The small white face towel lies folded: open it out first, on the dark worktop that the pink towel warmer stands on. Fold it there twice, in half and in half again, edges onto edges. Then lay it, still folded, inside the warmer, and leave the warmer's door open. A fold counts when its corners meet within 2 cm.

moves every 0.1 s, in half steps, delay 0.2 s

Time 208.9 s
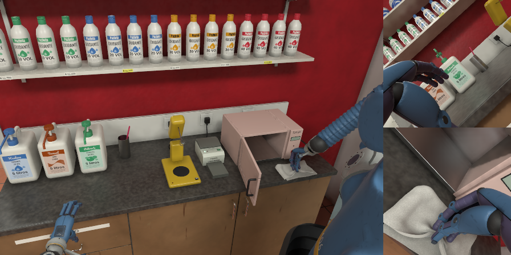C530 R652728553501600496470504595002t515528644i524545643m506547643r489542638e720572500 L394721446495565576504576436116t515527639i523389642m506389642r490388637e485714310

R497468507
R500478504
hold
hold
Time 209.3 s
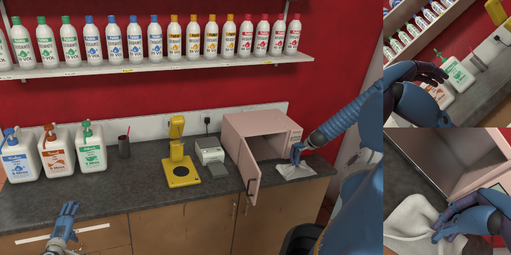C530 R652722555501600496470504595002t515528644i524545643m506547643r489542638e718566499 L394721446495565576504576436116t515527639i523389642m506389642r490388637e485713310

hold
hold
R504496495
R507500494498500499500
R513504494494498498500
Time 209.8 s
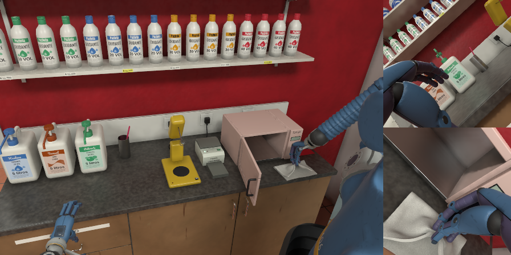C530 R652722555501600496470504595002t515528644i524545643m506547643r489542638e718566499 L394721446495565576504576436116t515527639i523389642m506389642r490388637e485713310

R516508493491498496500
R516510491488498498500
R515512489488498498500
R512512485489498496500
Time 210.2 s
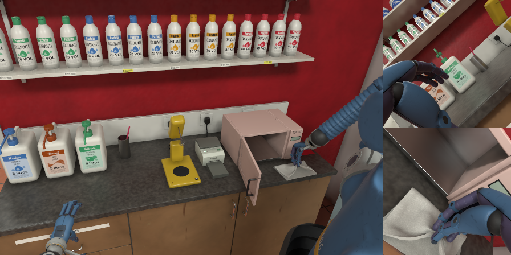C530 R654724554503600492469509595002t515528644i524545643m506546643r489542638e715564500 L394721446495565576504576436116t515527639i523389642m506389642r490388637e485713310

R510514485487498495500
R508514484487498495500
R508512486489498496500
R507508488493498497500
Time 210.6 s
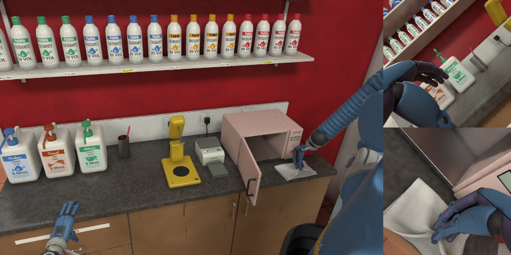C530 R657727551506598482468519593002t515528644i524545643m506546643r489542638e707562505 L394721446495565576504576436116t515527639i523389642m506389642r490388637e485713310

R505504491494500498500
hold
hold
hold
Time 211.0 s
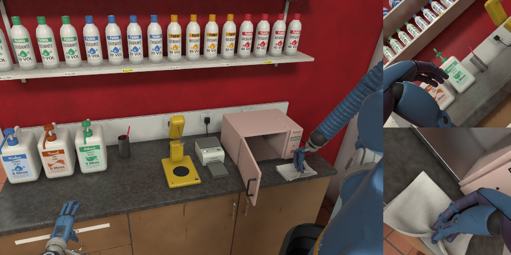C530 R658729549508597477468524591002t515528644i524545643m506546642r489542638e703561507 L394721446495565576504576436116t515527639i523389642m506389642r490388637e485713310

R500492500502500501500
R499490502504502501500
R498484506506502502500
R497480507507504503500
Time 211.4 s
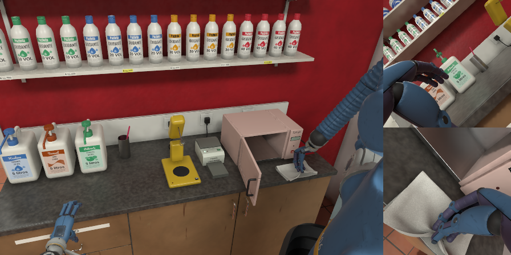C530 R658729550508597478468523592002t515528644i524545643m506546642r489542638e704561506 L394721446495565576504576436116t515527639i523389642m506389642r490388637e485713310

R496478509509504504500
R496480509509506504500
R496488505506506502500
R500498500
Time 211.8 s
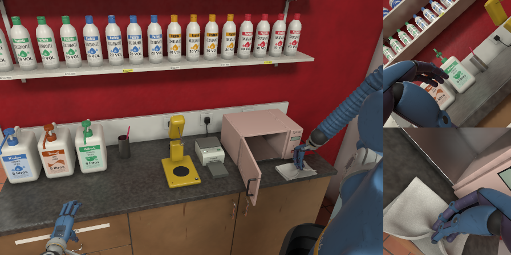C530 R657726552505598483470518594002t515529644i524545643m506546643r489542638e708561504 L394721446495564576504576436116t515527639i523389642m506389642r490388637e485713310

R500506496498504499500
R501512492496504499500
R502514490496504499500
R504514491496502499500
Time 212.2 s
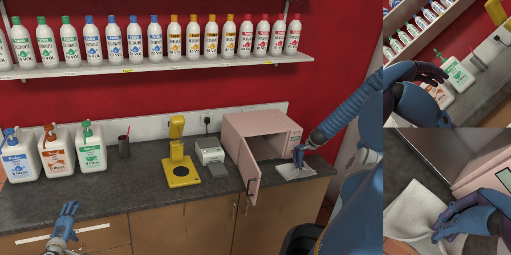C530 R657727552505598483474518595002t515529644i524545643m506546643r489542638e709563504 L394722446495565576504576436116t515527639i523389642m506389642r490388637e485713310

R503508493496502499500
R502504494
R500500496498500499500
hold
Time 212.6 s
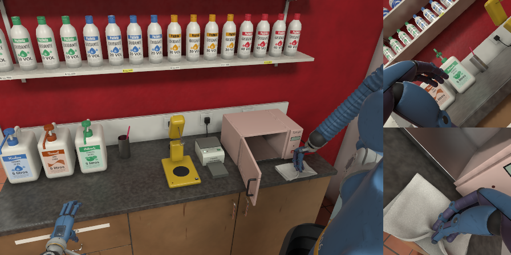C530 R657730551505598480475520595002t515529644i524545643m506546643r489542638e707564506 L394721446495565576504576436116t515527639i523389642m506389642r490388637e485713310

hold
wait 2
Rt501505500i499501498m500503499r500507501
Rt500493501i501515500m500515500r500517501
Rt500484500i500525500m500517499r500522500
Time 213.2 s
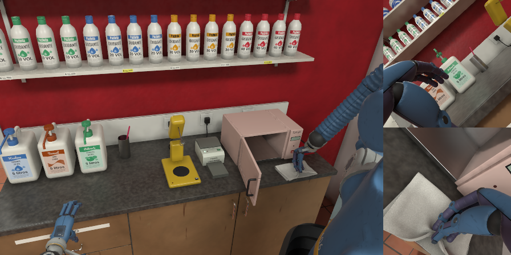C530 R657730551506598480475521595002t515529644i524545643m506547643r489542638e706564506 L394721446495565576504576436116t515527639i523389642m506389642r490388637e485713310

Rt500481500i500521500m500520500r500523500
Rt500488499i499513499r500514499
hold
Ri500502500r500502499
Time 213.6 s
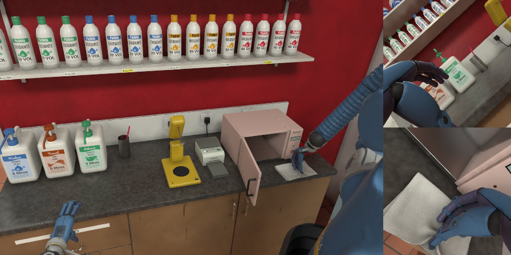C530 R657730551506598480475521595040t515513644i524568642m506567642r489568638e706564506 L394721446495565576504576436116t515527639i523389642m506389642r490388637e485713310

Rr500501500
R501494496
R502494494
R503492493
R502488490
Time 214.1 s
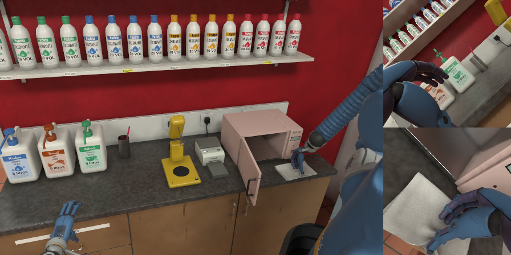C530 R657730551506598480475521595045t515512644i523571642m506571642r489572637e707564506 L394721446495565576504576436116t515527639i523389642m506389642r490388637e485713310

R503482486
R505476481
R506472479e494478487
R507470481e494478487
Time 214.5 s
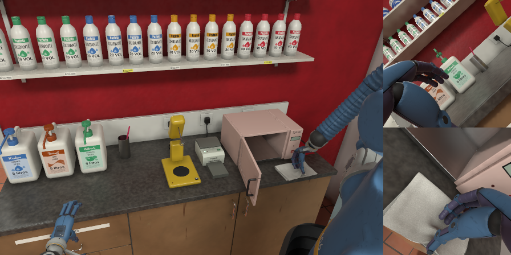C530 R658728549506598480475521595045t515512644i523571642m506571642r489572638e707561504 L394721446495565576504576436116t515527639i523389642m506389642r490388637e485713310

R510468487504494501500e508480480
R516462493507486503500
R519460501511480504500
R520462508511478504500
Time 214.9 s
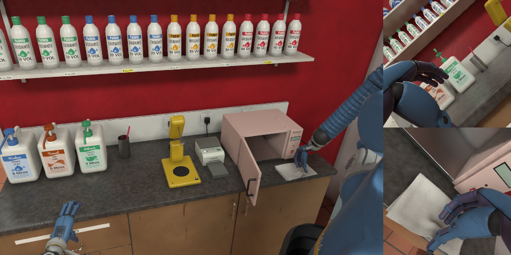C530 R659722546505598482472519594045t515512644i523571642m506571642r489572638e710556498 L393721446495565576504576436116t515527639i523389642m506389642r490388637e485714310

R518470509509480504500
R511480504506486502500
R506488500504494501500
hold
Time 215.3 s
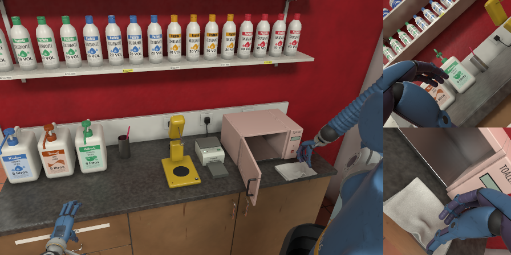C530 R663716548505599489459512590045t515512644i523571642m506571642r489572638e718555490 L394721445495564576504576436116t515527639i523389642m506389642r490388637e485714310

hold
hold
R503496499500494500500t500501500r500498500
R504496501502488501500t500505501i499497500m500499500
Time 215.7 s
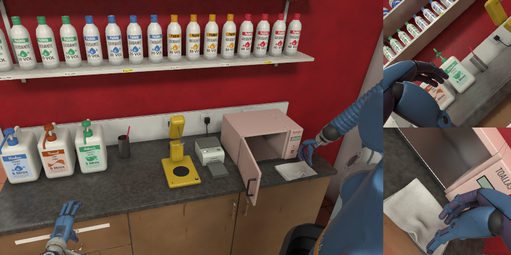C530 R663715549505599490457511590045t515512644i523571642m506571642r489572638e719555489 L394721446495565576504576436116t515527639i523389642m506389642r490388637e485714310

R507498505502478501500t500501500i500499500
R510498506501470503500t500502500i500499500
R514498508501466503500t500499500m500499500
R514498508503464503500i500499500
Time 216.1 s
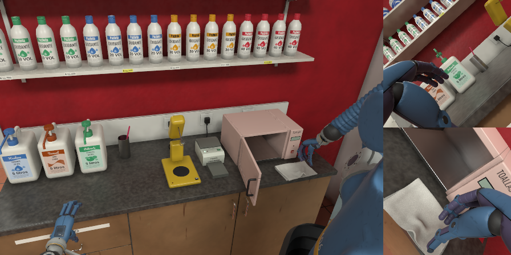C530 R664715550505600492447510584041t515514645i523570642m506570642r489570637e721557488 L394721446495565576504576436116t515527639i523389642m506389642r490388637e485714310

R512498507503462503500
R512498507501462503500
R512500507501464503500
R514500508501464503500
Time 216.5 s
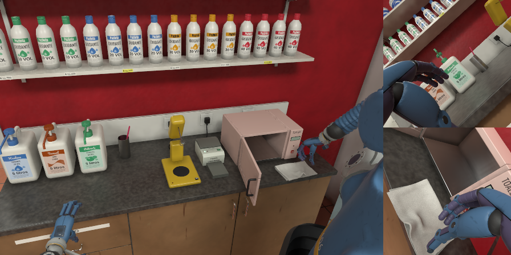C530 R667716552505600495426507567041t515514645i523569642m506569642r489570637e727561486 L394721446495565576504576436116t515527639i523389642m506389642r490388637e485714310

R512500507503464503500
R512502507503464503500
R510504506501464503500e517536507
R510504506501462503500e513536510
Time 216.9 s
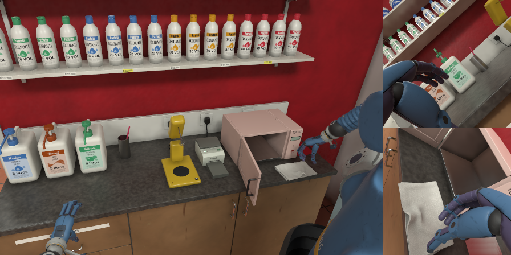C530 R669716554505600497413506548040t515514645i523569642m506569642r489570637e730565485 L394722446495565576504576436116t515527639i523389642m506389642r490388637e485714310

R512506507501462503500e513536511
R513508510501464503500e509538516
R512514509499464502500e505540521
R510516506499464502500
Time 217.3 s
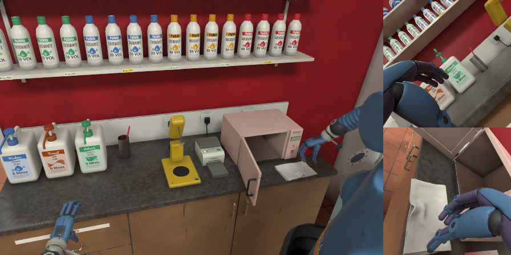C530 R671718556503600499403503523040t515514645i523569642m506569642r489570637e734572486 L394722446495565576504576436116t515527639i523389642m506389642r490388637e485714310

R510518506499464502500
R510518508501464503500
R510520508501464503500
R509518505499466502500
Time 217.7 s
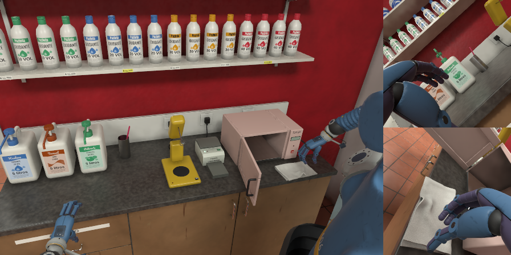C530 R674723559501600500400501493040t515514645i523569642m506569642r489570637e735581491 L394721446495565576504576436116t515527639i523389642m506389642r490388637e485714310

R507512503500474500500
R504508501500484500500
R503500499500492500500
hold
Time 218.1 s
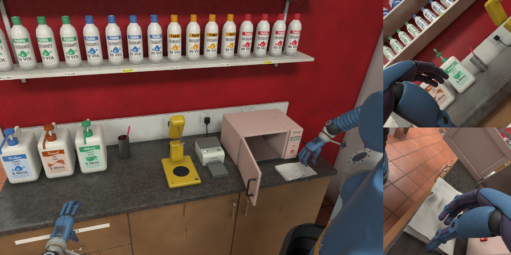C530 R675727560500600500404500473040t515514645i523569642m506569642r489570637e733585494 L394721446495565576504576436116t515527639i523389642m506389642r490388637e485714310

hold
hold
hold
R499508497
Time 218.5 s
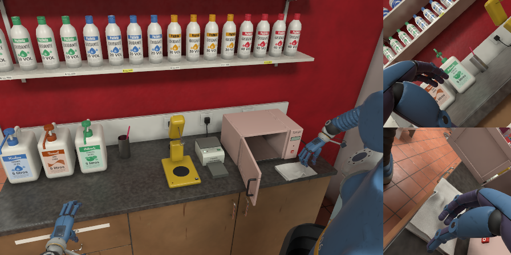C530 R675727560500600500405500470040t515514645i523569642m506569642r489570637e733586495 L394721446495565576504576436116t515527639i523389642m506389642r490388637e485714310

R499516497
R499518497
R501512498
R501510498
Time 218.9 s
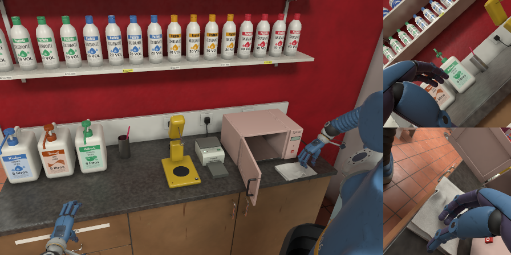C530 R675730560500600500405500470040t515514645i523569642m506569642r489570637e732588497 L394721446495565576504576436116t515527639i523389642m506389642r490388637e485714310

R501510496
R501508496
R501504498
hold
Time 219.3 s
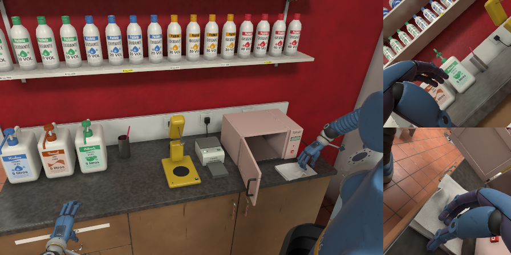C530 R675733560500600500405500470040t515514645i523569642m506569642r489570637e732589498 L394721446495565576504576436116t515527639i523389642m506389642r490388637e485714310

hold
R503500499
R503502499
R501504498m499500501
R501504498
Rt500502500i500499500r500497500
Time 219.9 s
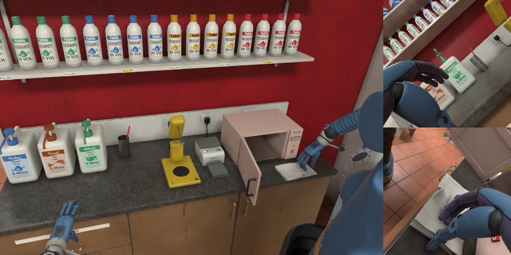C530 R675733560500600500405499470040t515514645i523569642m506569642r489570637e732590498 L394721446495565576504576436116t515527639i523389642m506389642r490388637e485714310

Rt500506501i500497500m500499500r500495500
Rt500508501i499496500m500498500r500495500
Rr500496500
Rt500502500i500498500
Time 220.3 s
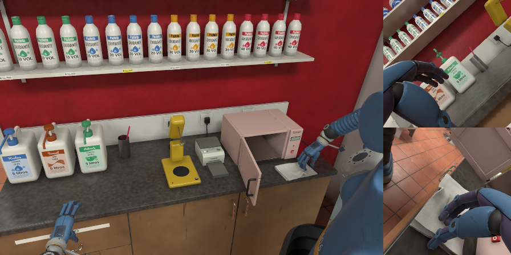C530 R675733560499600499405499470034t515518645i523567641m506568641r489565637e732590498 L394721446495565576504576436116t515527639i523389642m506389642r490388637e485714310

Ri500498500m500499500r500498500
Rt500505500i500496499m500497500r500498500
R501504496t500507500i500495499
Rr500498500
R500502496t501506500i500496500m500497500r500498500
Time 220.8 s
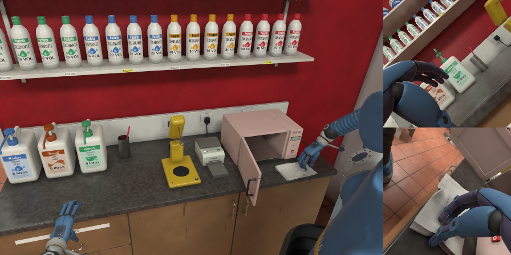C530 R675734560499600500405499470025t515523645i523563641m506565641r489562637e732590498 L394721446495565576504576436116t515527639i523389642m506389642r490388637e485714310

R500502496t501505500i500496500r500497500
R498502495t501505500i500496500m500497501r500497500
R497502497t500505500i500496500m500497501r500497500
R497502497i500496500r500497500
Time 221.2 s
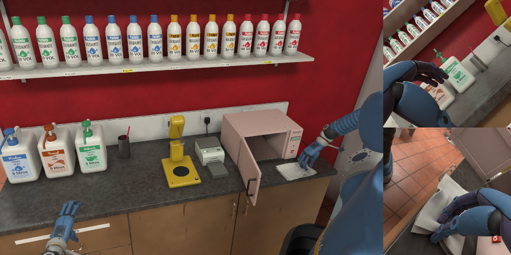C530 R674734560500600500405499470017t515528645i523559640m506561640r489559637e732590498 L394721446495565576504576436116t515527639i523389642m506389642r490388637e485714310

R498502495t500505499m500498500
R498502495t500505499i499497500m500498500r500498500
Rt500506500i499497500m500498501r500498500
R497500497t500506500i500496500m500497501r500497500
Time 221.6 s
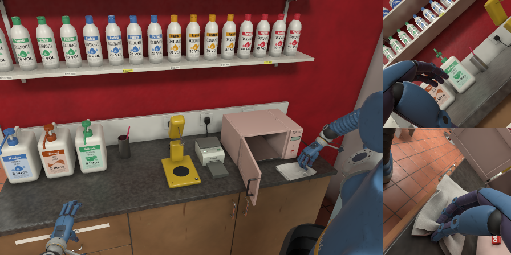C530 R673734560500600500405500470012t515530645i523556640m506558640r489556637e731590498 L394721446495565576504576436116t515527639i523389642m506389642r490388637e485714310

R497500497t501506500i500496500m500497501r500497500
R498502495e501510503
R498502495t501507499i499496499m500498500r500498500
R496502494m500498500r500498500
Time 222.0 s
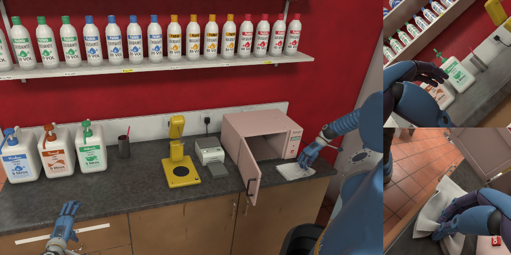C530 R673734560500600500405500470008t515531645i522553641m506555641r489553637e732590498 L394721446495565576504576436116t515527639i523389642m506389642r490388637e485714310

hold
R495500496t501508499i500496499m500498500r500498500
Rt501509500i500496500
hold
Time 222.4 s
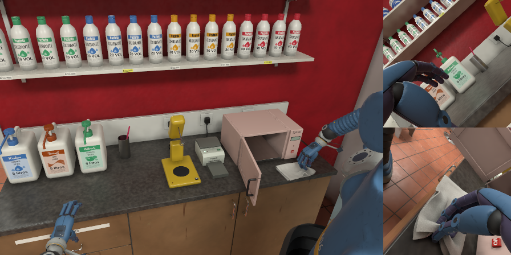C530 R672734559500600500405500470007t515531644i522552640m506553640r489550637e732590498 L394721446495565576504576436116t515527639i523389642m506389642r490388637e485714310

Rt501510500m500498501r500499500
Ri499496499
Rm500499500
R500502496
hold
R498500495
R496494494
R490486494
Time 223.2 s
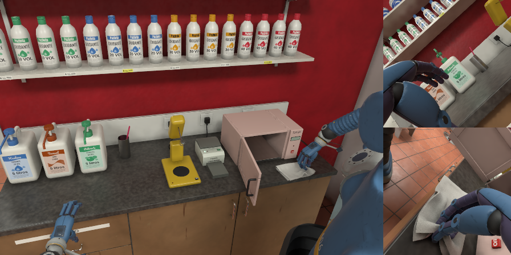C530 R672733559500600500405500470006t514531644i522551641m506552641r489549637e732590498 L394721446495565576504576436116t515527639i523389642m506389642r490388637e485714310

R482474491
R476466489
R475460488r500499500
R474458490
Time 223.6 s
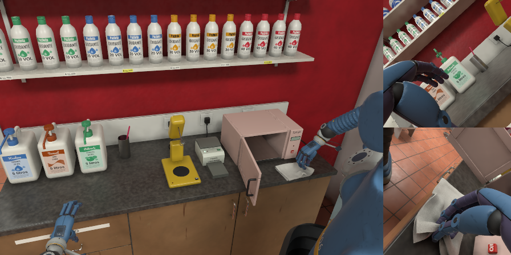C530 R668730558500600500405500470005t515532644i522552641m506552641r489549637e731587497 L394721446495565576504576436116t515527639i523389642m506389642r490388637e485714310

R476460491
R478466491
R486476492
R491484495
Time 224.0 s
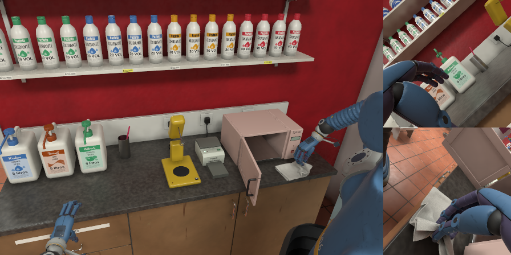C530 R663722556500600500405500470005t515532644i522552641m506552641r489548637e731582495 L394721446495565576504576436116t515527639i523389642m506389642r490388637e485714310

hold
hold
hold
hold
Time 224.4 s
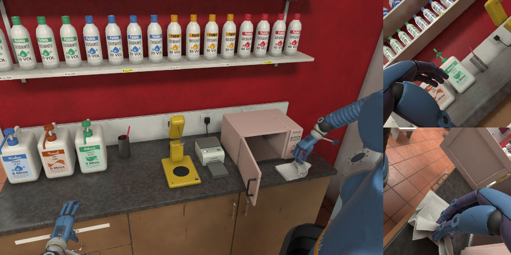C530 R662721556500600500405500470005t515532644i522552641m506552641r489548637e731581495 L394721446495565576504576436116t515527639i523389642m506389642r490388637e485714310

R498490495
R492482493500498500500
R484472492e501496498
R476466489500496500500
R469470486501494498500
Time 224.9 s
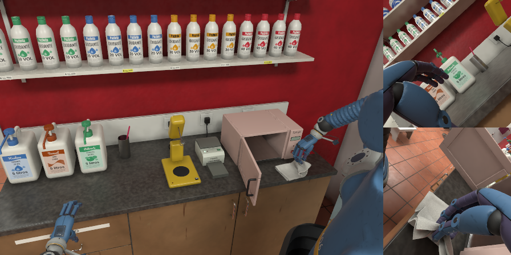C530 R661719556500600500405500469005t515532644i522552641m506552641r489548637e731580494 L394721446495565576504576436116t515527639i523389642m506389642r490388637e485714310

R463482485501494496500
R463502485503496493500t501509499
R465518484504496491500
R469526486504498491500m500498499
